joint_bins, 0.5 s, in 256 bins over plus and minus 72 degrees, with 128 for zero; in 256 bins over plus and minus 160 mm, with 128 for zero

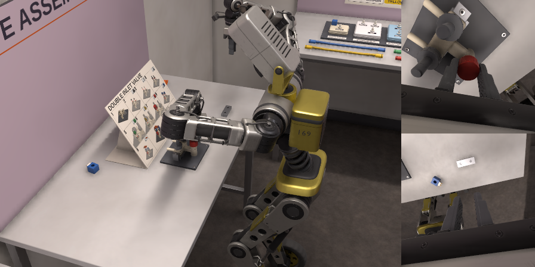R joints 143 65 -103 109 -56 115 -131, 321 -299 321, 0 0 -100, 1 -100 0, 22. L joints 106 28 -107 114 -82 76 -159, 367 67 76, 1 0 -100, -89 -45 -1, 32. Torso joints 381. Base. Camera -211 1453 1190, 30 -76 -58, -94 -35 -2

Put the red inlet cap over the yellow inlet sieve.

128 128 128 128 128 128 128 50 128 128 128 128 128 128 128 110 128 128 128 128
